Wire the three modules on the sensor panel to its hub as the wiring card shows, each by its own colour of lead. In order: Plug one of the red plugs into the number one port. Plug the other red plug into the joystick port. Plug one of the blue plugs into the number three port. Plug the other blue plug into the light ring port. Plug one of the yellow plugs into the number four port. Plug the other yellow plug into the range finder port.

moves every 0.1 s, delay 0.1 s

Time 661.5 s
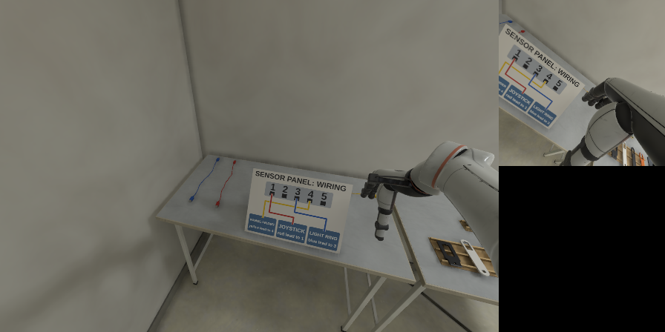C536 R592618356500600500524500597136t521485675i530648677m506649678r482650673l460647646e536537235

hold
Ri499500500m500498500
Ri497500500m500473498r500485502l500497502
Ri494500500m501437479r501441491l502469509
Ri493500499m502424446r502417458l509424494
Rm503448440r503433425l510416454
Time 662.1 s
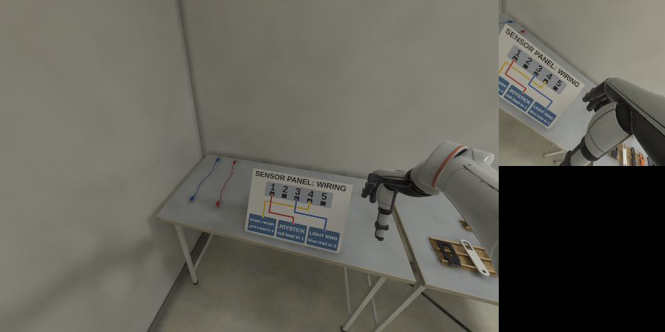C536 R592618356500600500524500597117t521484675i525648677m506597664r483604669l462623654e536537235

Rm502480459r502472437l506449436
R500500500m501496485r501496469l501488453
Rm500499492r501500493l500501483
Rm500500494r501500497l500502494
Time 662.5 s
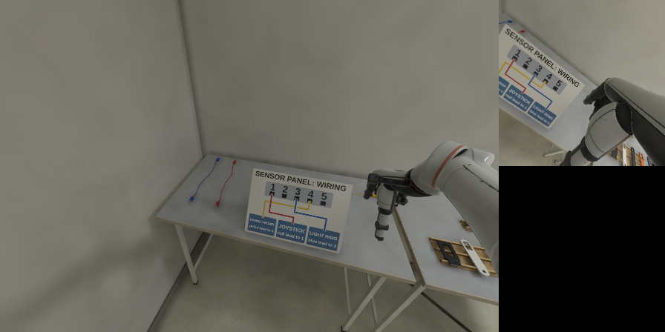C536 R592618356500600500524500597097t521484675i522643678m509562612r485557597l469554592e536537235

Rr500500498l501501496 B503501500
Rl501500497 B510503500
Rl501500498 B520505500
B530508500
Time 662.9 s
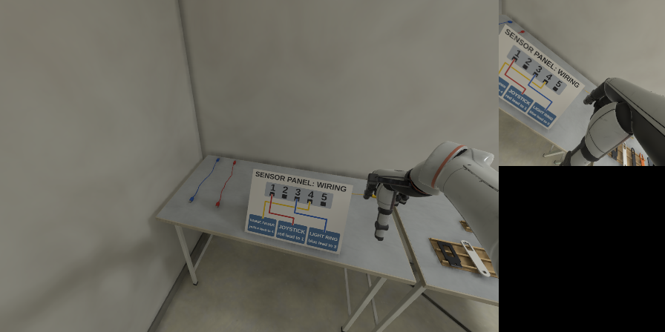C536 R592618357500600501524499597097t521484675i522643678m509562606r486557594l470555586e536537236

B539510500
B547512500
B554514500
B559516501
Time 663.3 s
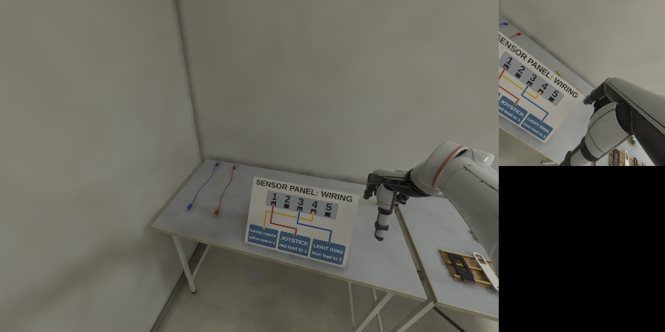C536 R592618356500600501524499597097t521484675i522643678m509562606r486557594l470555585e536537239

B562517501
B565518500
B566517500
R500499499 B566517500
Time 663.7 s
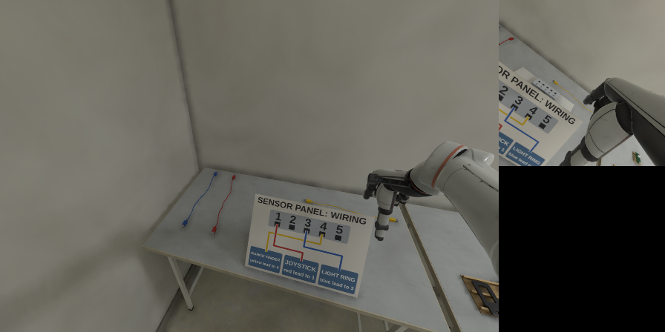C536 R592618356500600500524500597097t521484675i522643678m509562606r486557594l470555585e536537240

B562517500
B559516500
B554514501
B547512501
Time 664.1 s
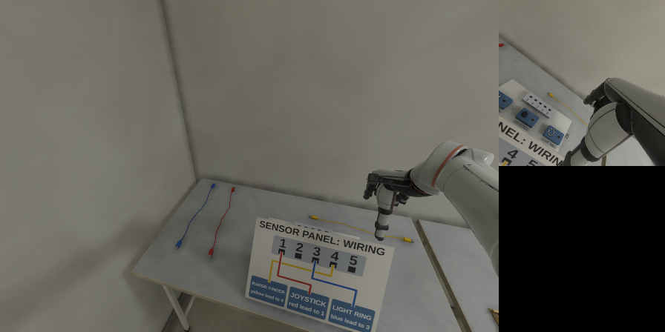C536 R592618356500600500524500597097t521484675i522643678m509562606r486557594l470555585e536537238

B539510500
B530508500
B519505500
B509503500
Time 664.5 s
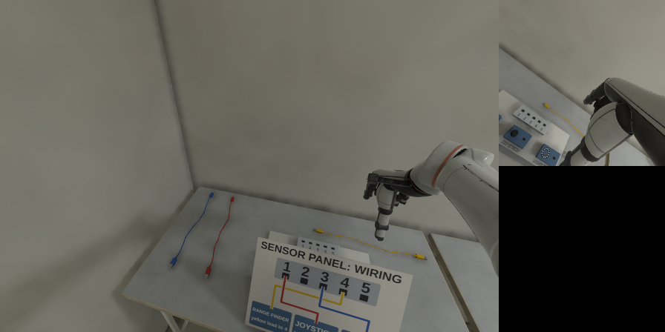C536 R592618356500600500524500597097t521484675i522643678m509562606r486557594l470555585e536537235

hold
hold
hold
hold
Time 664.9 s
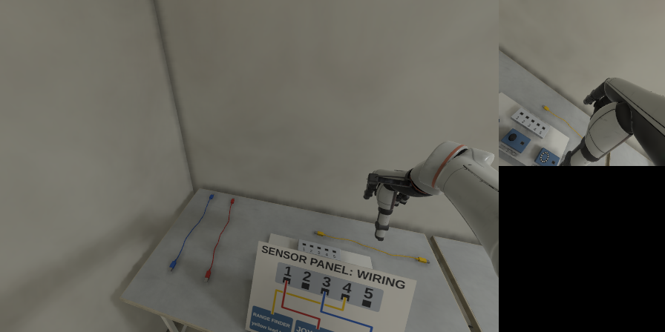C536 R592618356500600500524500597097t521484675i522643678m509562606r486557594l470555585e536537235

R491504506500496498500t500504501i500498500
R481509514499493496500t500509501i500492500
R471515521499489494500t500514501i500492499
R466519525499486492500t500513500i500493498
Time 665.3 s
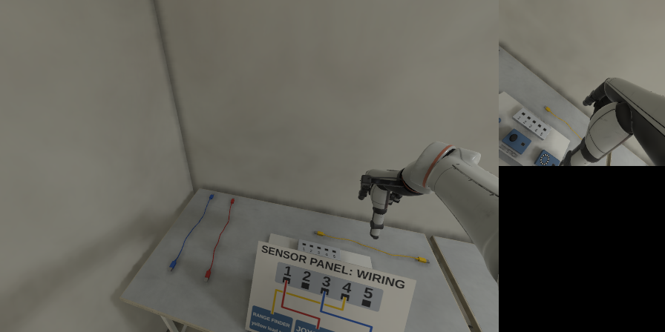C536 R587621360504600499517500598086t522492677i522635679m509562606r486557594l470555585e538536237

R461523529500484491500t500512500i500492499
R458525533501483490500t500512500i500488500
R457527534502482489500t500513500i500486500
R457528534503482489500t500512500i500486500
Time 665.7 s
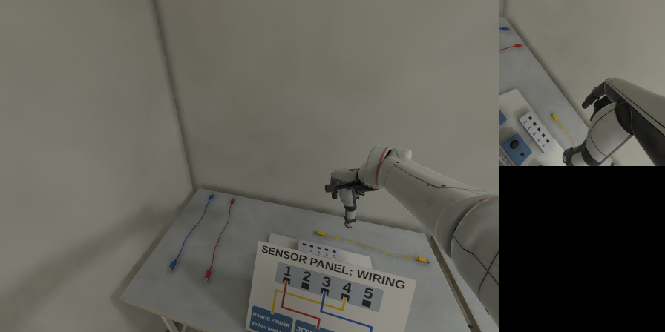C536 R573629372517599500497501600066t522506677i522625678m509562606r486557594l470555585e542536243

R459527534504482490500t500511500i500487500
R460527534505482491500t500510500i500488500
R459527533505482492500t500510500i500489500
R459526532506482492500t500509500i500496500
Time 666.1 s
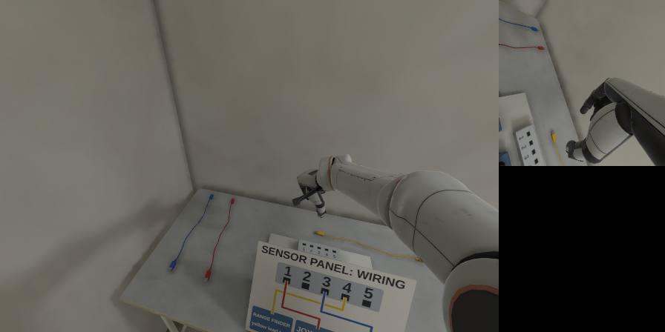C536 R554643390534593511467501595040t522523677i522606678m509562606r486557594l470555585e543537261

R458524532507482493500t500509500i500496500
R457522532507482494500t500499500i500499500
R455520531507483495500t500502499i500493499m500500498r500500498l500500498
R453518531508483495500t500503500i499498500m500501500r500501500l500500499
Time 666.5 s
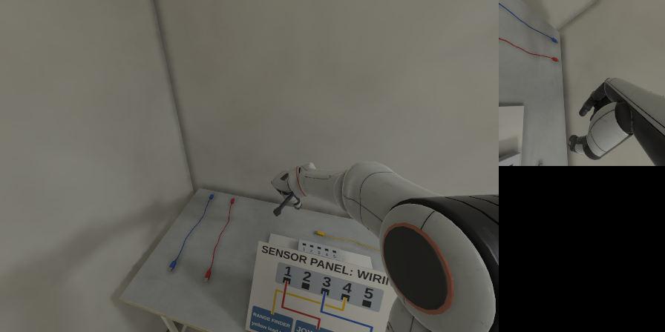C536 R539652403539589525447500585030t522531677i522602678m509562605r486557594l470555585e541540272

R451517530508483495500t500505500i500499500m500500499r500501500
R450517529508483496500t500500501i500501501m500500501r500500501l501500501
R448517529509483497500t500501500i500499500
R446518529510482497500t500505499i500494499m500500499r500500498l500500499
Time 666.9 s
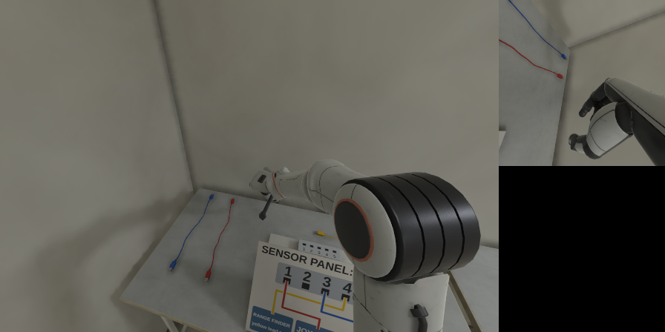C536 R519659418538582542428498569026t522533677i522600678m509562604r486557593l470555584e536546286

R446518529510482497500t500501500i499499500m500500501r500500501l500500501
R448520529510482497500r500500501l500500501
R450523528510482496500r500500501
R452527526510482496500
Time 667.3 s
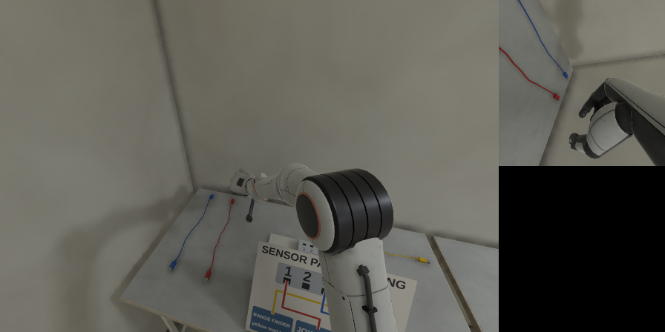C536 R495667432531573561413496548024t521534677i521599678m509561605r486557594l470555585e529555300

R460531521510483496500
R471534515509484497500
R483532509508487498500
R493525504505491498500
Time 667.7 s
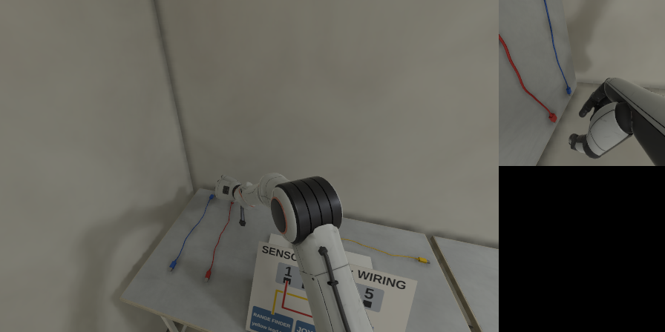C536 R476681443518562576403499523025t521534677i521599678m509561605r486557594l470555585e521572314

R499513501503494499500
hold
R502499499
hold
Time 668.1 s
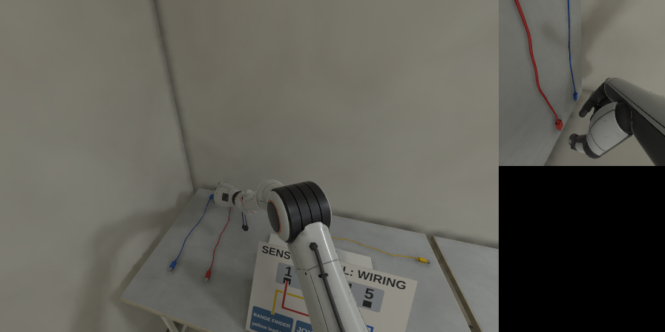C536 R474686444514559580401500517025t521534677i521599678m509561605r486557594l470555585e521575317

hold
hold
R501498499
R502497499
hold
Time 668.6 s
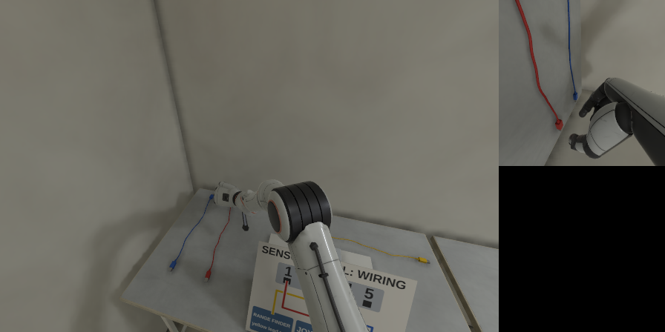C536 R474687444513559580401500517025t521534677i521599678m509561605r486557594l470555585e522575317

hold
hold
R501507500500501500500t500506500i500494500
R502514502
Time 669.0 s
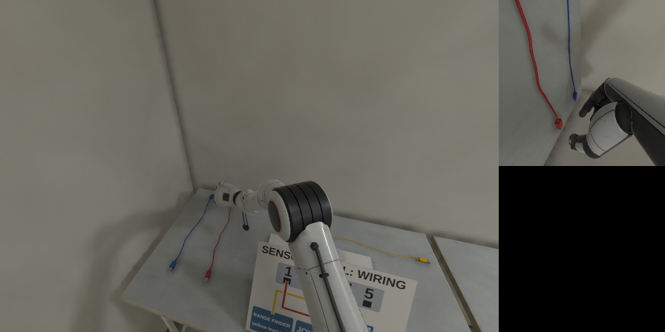C536 R475686444514559580401500517025t521534677i521599678m509561605r486557594l470555585e522575317

R502518502t500506500i500494500
R501516502t500505500i500494500
R501515501t500504500i500494500
R501512500t499504500i500494500
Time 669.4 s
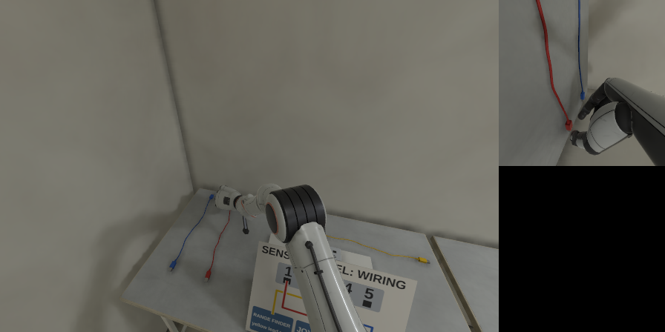C536 R475694445514559579402500518013t522542677i522591678m509562605r486557594l470555585e521580320

R501509499t500505500i501494500
R500507499t500505500i501494500
R500505499t500505500i501494500
R500502499t500505500i501494500
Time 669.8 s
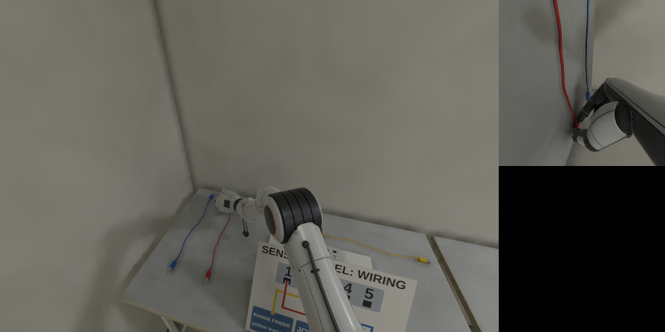C536 R475699446514559579402500518003t521548677i523583679m509562606r486557594l470555585e521584322

R499500499t500502499i500496499
R498501499t501508497i501492497m500500497r500500497l501500497
R498501499t502514495i502487495m500499495r500500496l501501496
R499500499t502517495i502486495r500500496
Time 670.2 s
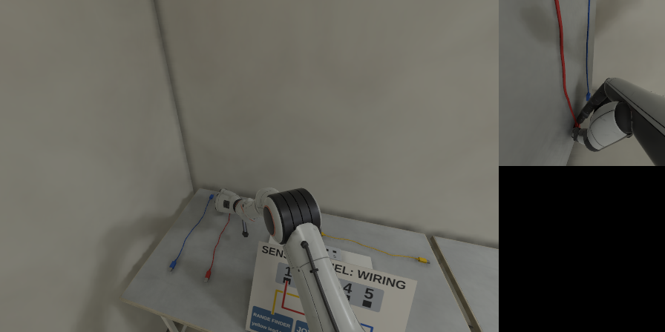C536 R474699446514559580402500518002t521548677i523580678m509562604r486557592l470555583e520584322

Rm500500495r500500496l501501496
Rm500500495r500500496
R501499498m500500496r500500496l501501497
R503494496m500500496r500501496l500501497
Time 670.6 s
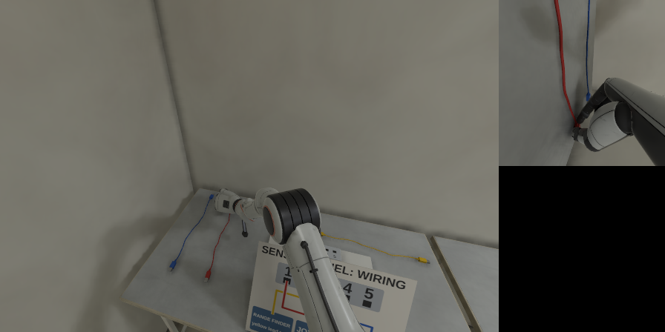C536 R474699446514559579402500518001t521549676i523580678m509561597r486557587l470557579e520584322

R505488493m500500496r500501496l500501497
R510484488498499502500t502511497i501491497m500500496r500501496l500501497
R514486482495497505500t502507498i501495498m500500496r499501496l500501497
R520488476491495507500t502509498i501493498m500501497r499501497
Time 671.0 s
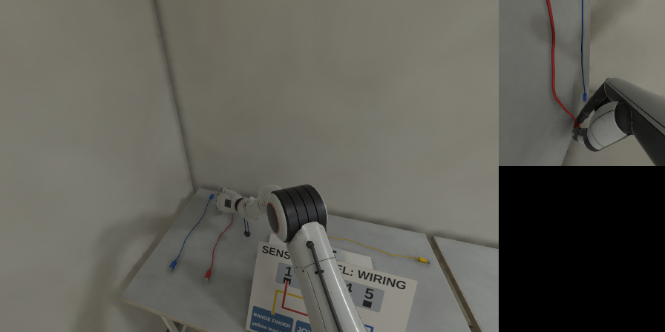C536 R477695442512561578401498516001t521549676i523580678m509562593r486558582l470558574e522580320

R525490472487494509500t502511497i501491497m500501497r499502498l500501498
R531491468484494509500t502512497i502489497m500502498
R535492464482495508500t502513496i502487496r500502499
R538493461479496507500t502515496i502486495
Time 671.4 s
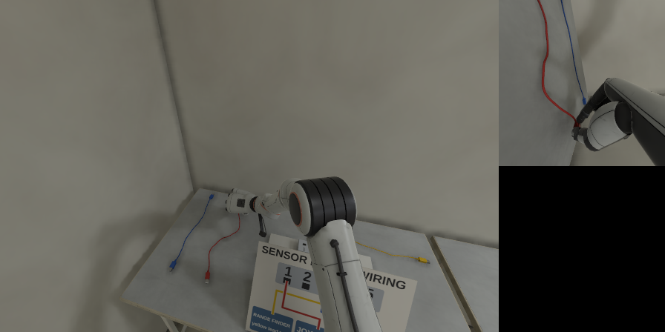C536 R489691427496577564401487509002t521549676i523581678m509564589r486560580l469560572e534569315

R541493459477497505500i502485495
R544493459476499504500
R545492461475500503500
R547490465475501502500
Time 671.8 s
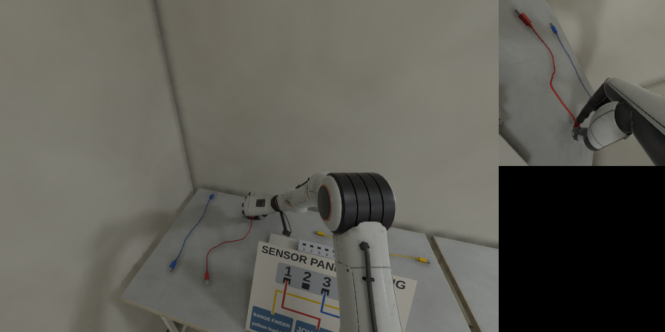C536 R504690411489591540402483510002t521549677i523581678m509564589r486561579l469560572e542564311

R549489467475503501500
R551486469474504500500
R552485471474505500500
R553485475473506500500
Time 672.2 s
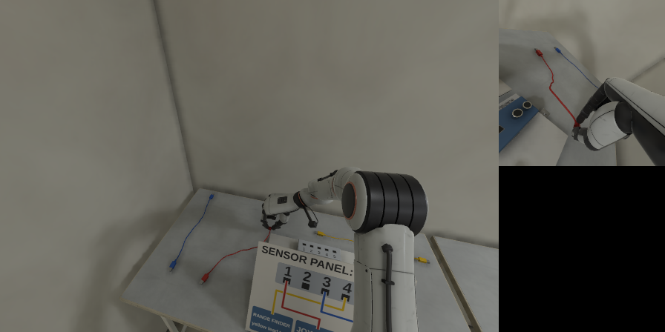C536 R524685395487599507403486520002t521549677i523581678m509564589r486561579l469560572e552562309

R554486478472506501500
R552489483471505501500
R547493486471503501500
R537499490474500500500
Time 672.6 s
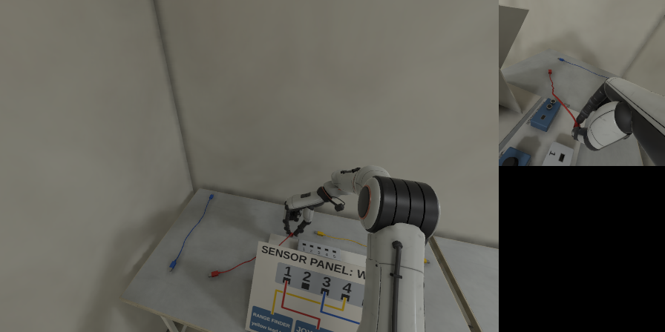C536 R548679384483592465406495533002t521549677i523581678m509564589r486561579l469560572e564572314

R525505495478497499500
R511507498484496499500
R504507499490496499500
R501504499495497499500t503513496i502488496
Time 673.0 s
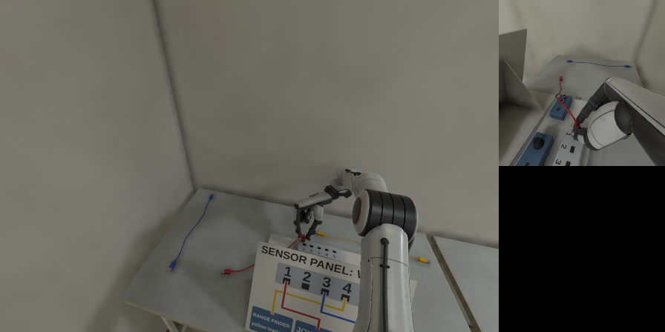C536 R554681381485582445405503530002t521549677i523581678m509564589r486561579l469560572e568585321

Rt502508498i501492498
Rt502507498i501494498
Rl500500501
Rm500500501r500500501
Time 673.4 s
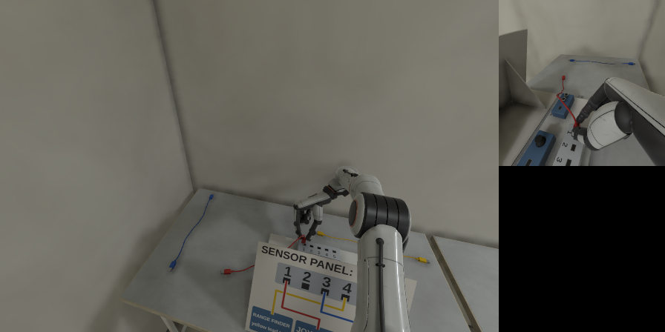C536 R555681381487580442404504528003t522549677i523581679m509564589r486561579l469560572e568589323

hold
hold
R499500499
hold
hold
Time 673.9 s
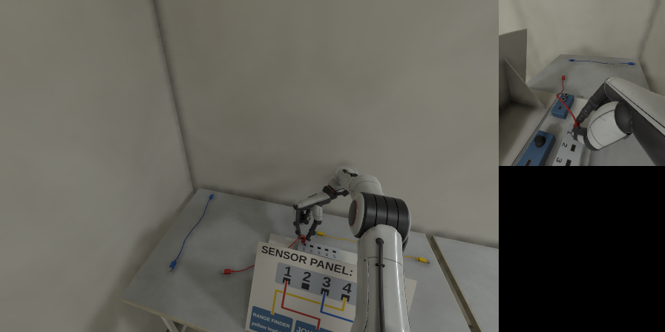C536 R555682381487580442404504528003t522549677i523582678m509564590r486561580l468560573e568589323

hold
R504497498499500501500
R508496498498501502500
hold
R502501499
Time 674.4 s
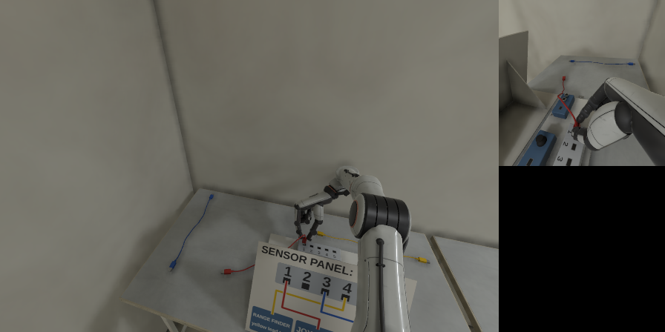C536 R556681381485579441404503528003t522549677i523582678m509564590r486561580l468560573e569590324

R500503499
R500505498
R501504498
R501504499
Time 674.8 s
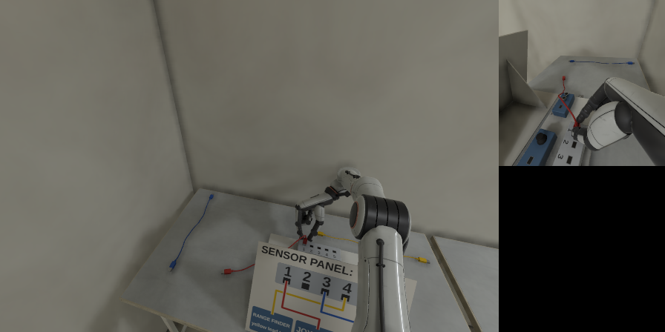C536 R556682381485579441404503528003t522549677i523582678m509564590r486561580l468560573e569591324

R501504499t500507498i501492498l501499500
R500505498t500509497i501490497r499500499l501500500
Rt500511497i502489496m500500499
Rt501512497i502488496r500501499
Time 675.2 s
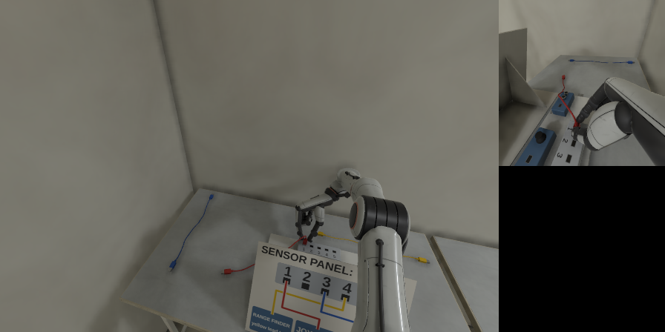C536 R557684381485579441404503529002t522549676i523581678m509564590r486560580l469559573e569592324

Rt501514496i502487495
Rt501515495i502485495
Rt501511497i502489497
Rt500504499i501496499
R501501498t500499500i500501500
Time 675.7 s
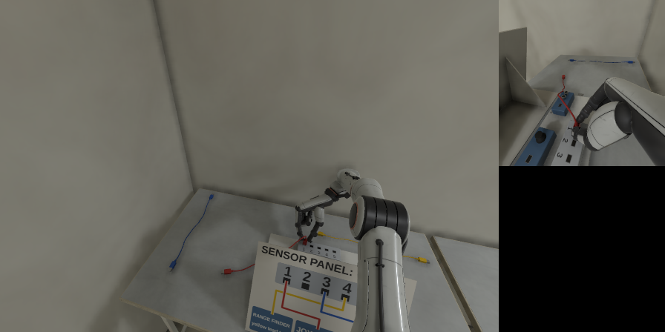C536 R557684381485579441404503529002t522549676i523581678m509564589r486561580l469560573e569592324

Rt500498500
Rt500498500i500502500
Rt500498500
hold
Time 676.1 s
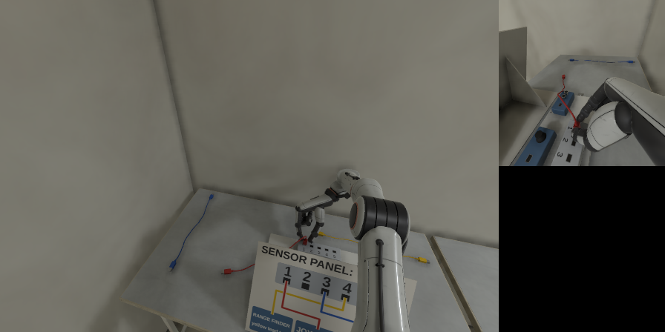C536 R557684381485579440404503528006t522546677i523584679m509564589r486561580l469560573e569592324

Rt500501500i499501499
Rt500501500
hold
R500498499
R500494499
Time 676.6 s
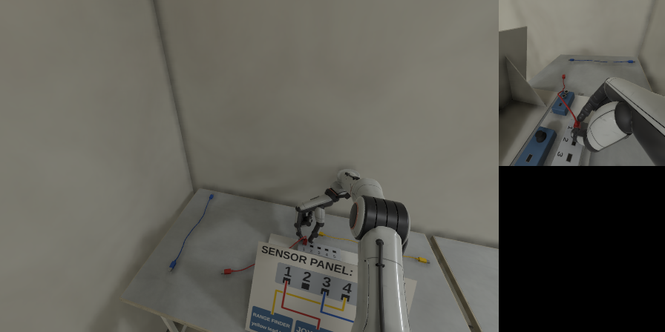C536 R557684381485579441404503528006t522547677i522585678m509564589r486561580l469560573e569592324

R500490499
R501490498
R501491497i500501501m500498507r500497504l501497504
Rm500499506r500498504l500498504
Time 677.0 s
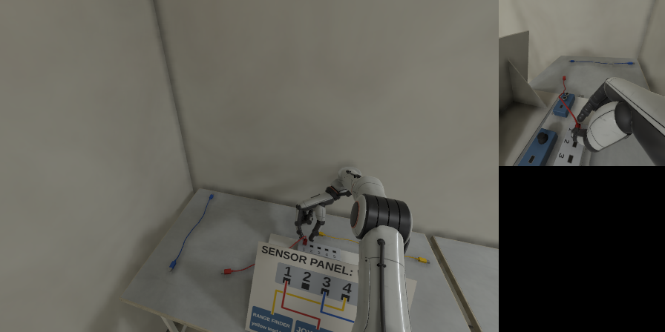C536 R557681380485579441404503528006t522547677i522585678m509564589r486561580l469559573e569590324

Rm499499510r500498509l501498507
Rm499500506r500499506
Rt499500500m499501505r500500503
Rt499503500i500496500m500500506r500499505l501499505
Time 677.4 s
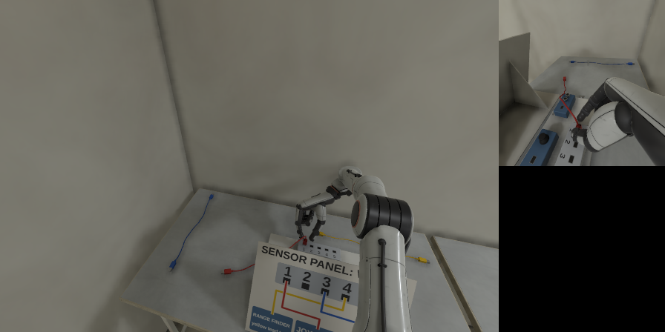C536 R557680380485579441404503529006t522547677i522586679m509562600r486558589l470556581e569590323

Rt499505500i500494500
Rt500505500i500493500
Rt500504500i501493500
Rt500504500i501493499
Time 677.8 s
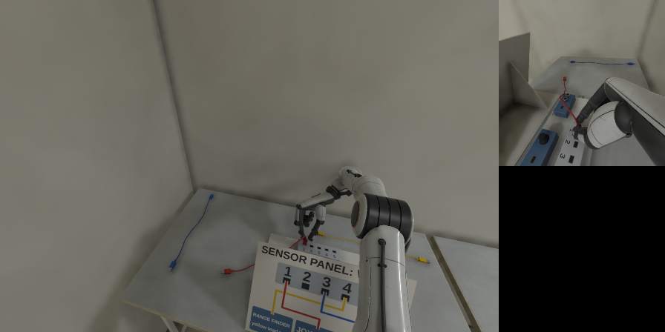C536 R557680380485579441404503529000t521552677i523579679m509562605r486557593l470555585e569590323

Rt500504500i501492499
Rt500504500i501494499
Rt500503499i501496499
Rt500509497i501491497m500500497r500500498l500500498
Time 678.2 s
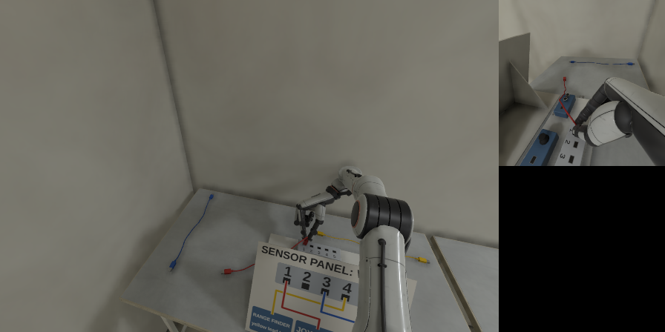C536 R557680380485579441404503528000t521554677i523575679m509562605r486557593l470555585e569590323

R501502499m500500496r500500496l500500496
R501505499t500511498i501493498m500500495r500500496
R501507499m500500496r500501497l500501497
R500509498t500511497r500501497l500501498
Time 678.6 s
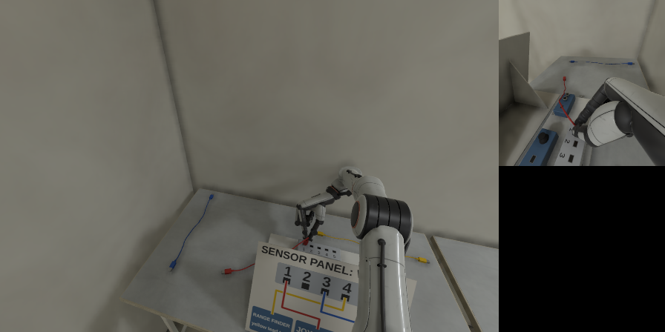C536 R557681381485579441404503529000t522554678i524572678m509562600r486557589l470556581e569591324

R500511498m500500498
R500511497t500509497i501493498l501500499
R501511496
hold
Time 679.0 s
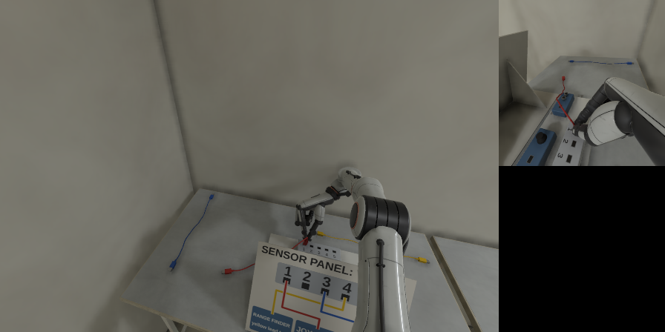C536 R557682382484579441404503529000t522555677i524570677m509562598r486558587l470556579e570592325

R501505494
R500500494
R500499495
R500499496
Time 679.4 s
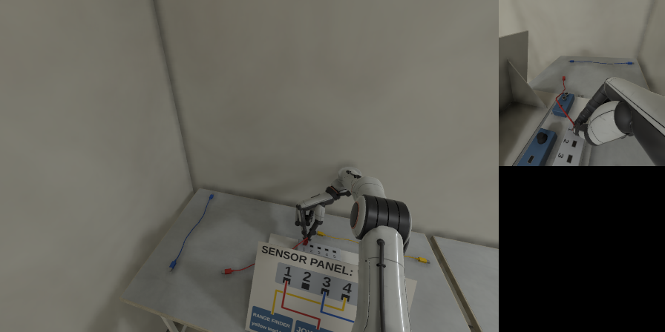C536 R557681381485579441404503529000t520557676i524571678m509562598r486558587l470556579e569591324

R501499496
hold
hold
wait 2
R500500497
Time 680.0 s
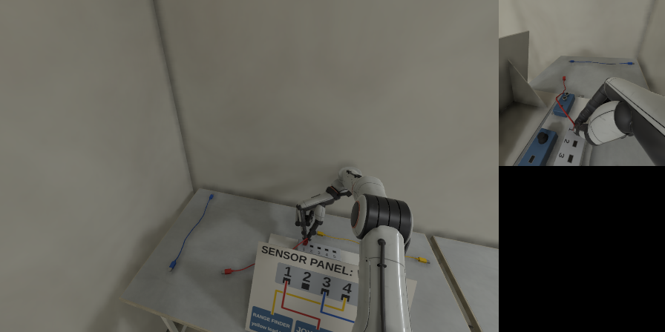C536 R557681380485579441404503529000t520558676i524572678m509562598r486558587l470556579e569590323

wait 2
R500503498
R499505498
R499508498
R500511498
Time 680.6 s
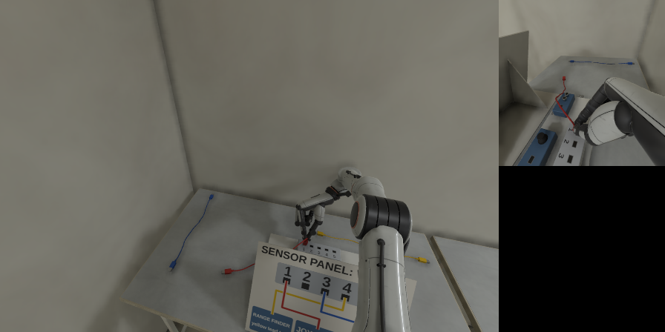C536 R557682381485579441404503529000t520557676i524571678m509562598r486558587l470556579e569591324

R501513498
R501514496
R501514495
R501511494
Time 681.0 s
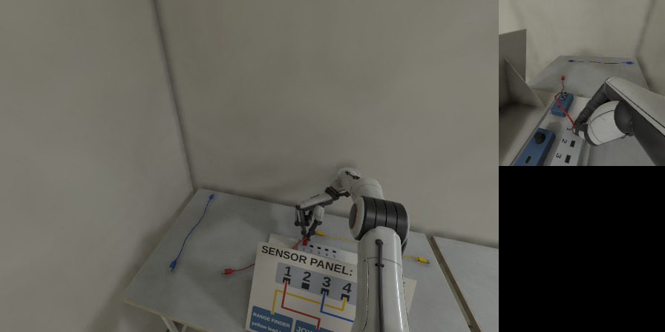C536 R557683382484579441404503529000t521556677i524569677m509562598r486558587l470556579e570593325

R500504493
R500498493
R500497494
R500497495
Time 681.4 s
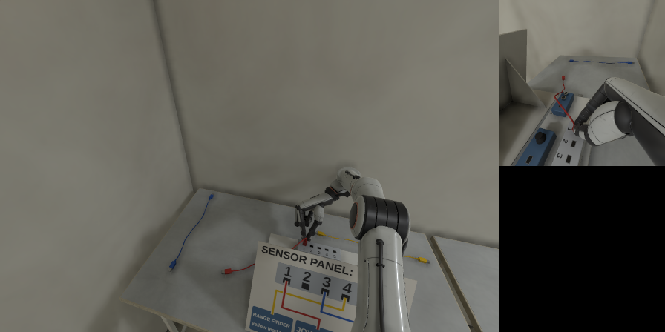C536 R557682381485579441404503529000t520556677i524572678m509562598r486558587l470556579e569591324

hold
hold
hold
R501500498t502504499i501495498
Rt502493500i499510502m500500503r500500503l500500502
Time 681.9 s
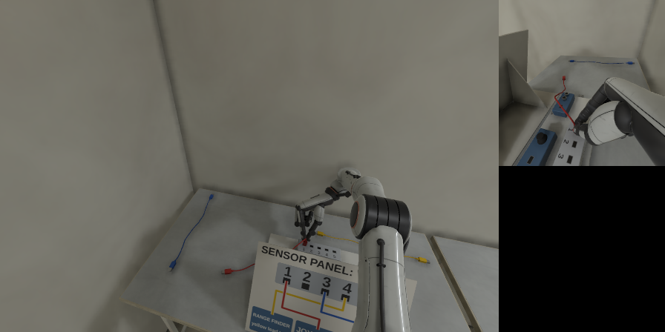C536 R557682381485579441404503529000t520558676i524572678m509562598r486558587l470556579e569591324

Rt501482500i498521501m500500506r499501504l500498504
R500497499t501477501i498525501m500500503r499501505l500499505
R501486503t500482501i498519500m500500503r500500503l500500503
R502476506501499501500t500492500i499508499m500500503r500499502
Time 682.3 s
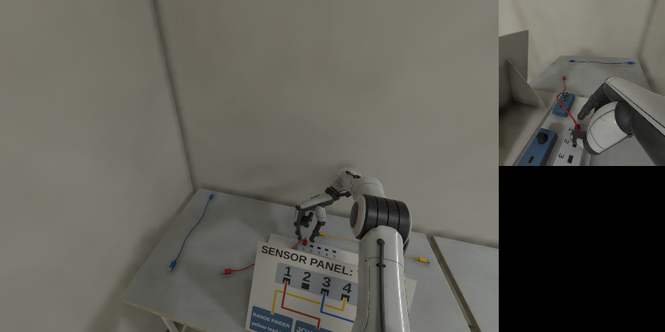C536 R557681381485579440404503529018t522539677i522595679m509562603r486558592l470555584e569591324

R500473504505496504500r500499501
R497476500510493506500r500499501
R491479496514490509500
R485483494515488511500
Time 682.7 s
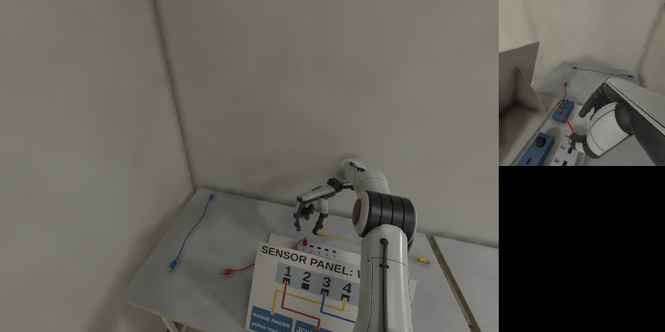C536 R556671383484584448402494521025t522534676i521599678m509562606r486557594l469556584e569586322

R478489492516485512500
R472495491515484513500
R466501489514483513500
R462506487514482514500
